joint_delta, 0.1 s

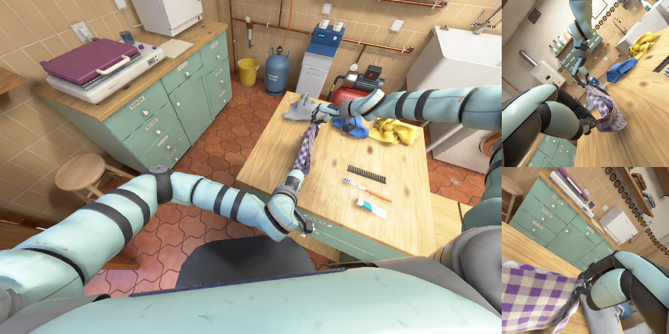R joints 81 72 -106 82 -14 17 99, 575 -321 951, 18 15 -97, 77 60 23, 0, tips 15 39 102, 20 47 105, 4 43 103. L joints 61 5 -88 109 20 -105 119, 329 -177 950, 43 -26 -87, -75 44 -50, 0, tips 14 -42 102, 16 -45 105, 4 -37 101. Torso joints 309. Base. Head -6 54. Camera 96 -11 1424, 53 -6 -85, -10 -100 0

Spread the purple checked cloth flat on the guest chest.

R499454478471510469526500t501515492i496485493m500497498 L493527474492467540510500t502485492i500517492m500501499 B500500500
